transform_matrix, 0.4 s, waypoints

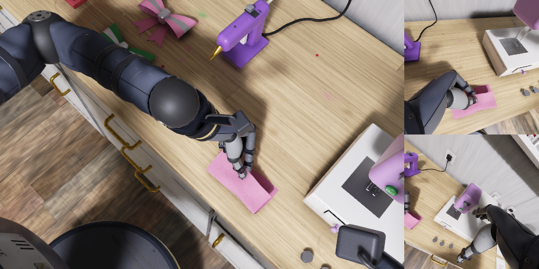R 451 -316 272, 0 0 -100, 100 0 0, 96, tips 15 -12 123, 21 106 124, 4 106 125, -13 107 122, -28 104 102. L 470 -95 45, -26 -57 -78, -94 -3 34, 0, tips 14 -39 125, 16 -53 126, 6 -44 67, -10 -41 59, -22 -41 54. Camera 274 -168 696, 27 26 -93, 70 -72 1
right matrix: 0.000 1.000 -0.003 0.451 1.000 0.000 -0.003 -0.316 -0.003 -0.003 -1.000 0.272; gripper: 0.096; thumb: 0.015 -0.012 0.123; index: 0.021 0.106 0.124; middle: 0.004 0.106 0.125; ring: -0.013 0.107 0.122; little: -0.028 0.104 0.102
left matrix: 0.221 -0.939 -0.262 0.470 -0.819 -0.033 -0.573 -0.095 0.530 0.342 -0.776 0.045; gripper: 0.000; thumb: 0.014 -0.039 0.125; index: 0.016 -0.053 0.126; middle: 0.006 -0.044 0.067; ring: -0.010 -0.041 0.059; little: -0.022 -0.041 0.054

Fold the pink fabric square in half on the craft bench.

right matrix: 0.001 1.000 -0.002 0.451 1.000 -0.001 -0.003 -0.316 -0.003 -0.002 -1.000 0.273
left matrix: 0.312 -0.862 -0.400 0.483 -0.816 -0.028 -0.577 -0.095 0.486 0.506 -0.712 0.022; thumb: 0.015 -0.048 0.123; index: 0.017 -0.045 0.123; little: -0.021 -0.041 0.054
